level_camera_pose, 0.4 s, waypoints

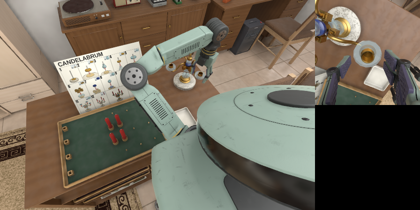R 226 579 571, -2 100 3, 75 3 -66, 68. Base. Camera 763, 1 83 55, 100 -2 0
R557645393498600503575503434068 B500500500

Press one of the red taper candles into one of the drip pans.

R554640392
